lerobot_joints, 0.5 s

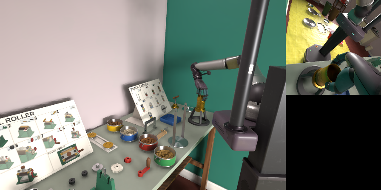R joints 14 69 64 66 -41 109 -149, 518 116 191, 0 0 -100, -97 -23 0, 50, tips 15 13 125, 24 77 125, 6 78 125, -11 43 55, -22 42 51. Torso joints 756. Base. Camera -717 520 582, 95 2 -30, 3 -100 2
{"j1.pos": 14.0, "j2.pos": 68.9, "j3.pos": 64.1, "j4.pos": 66.3, "j5.pos": -41.0, "j6.pos": 108.7, "j7.pos": -148.7, "grip.pos": 52, "thumb_x.pos": 15.1, "thumb_y.pos": 13.3, "thumb_z.pos": 124.7, "index_x.pos": 24.1, "index_y.pos": 77.5, "index_z.pos": 125.4, "middle_x.pos": 6.1, "middle_y.pos": 78.5, "middle_z.pos": 125.4, "ring_x.pos": -10.5, "ring_y.pos": 42.9, "ring_z.pos": 55.4, "little_x.pos": -22.1, "little_y.pos": 42.1, "little_z.pos": 50.5, "t1.pos": 755.7, "forward.pos": 0.0, "left.pos": 0.0, "turn_left.pos": 0.0}

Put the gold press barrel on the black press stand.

{"j1.pos": 30.8, "j2.pos": 64.0, "j3.pos": 63.9, "j4.pos": 78.9, "j5.pos": -20.1, "j6.pos": 77.3, "j7.pos": -103.1, "grip.pos": 36, "thumb_x.pos": 17.6, "thumb_y.pos": 48.8, "thumb_z.pos": 115.6, "index_x.pos": 21.9, "index_y.pos": 59.8, "index_z.pos": 122.1, "middle_x.pos": 6.3, "middle_y.pos": 60.7, "middle_z.pos": 120.4, "ring_x.pos": -10.8, "ring_y.pos": 43.2, "ring_z.pos": 55.2, "little_x.pos": -21.7, "little_y.pos": 42.1, "little_z.pos": 50.4, "t1.pos": 755.1, "forward.pos": 0.0, "left.pos": 0.0, "turn_left.pos": 0.0}
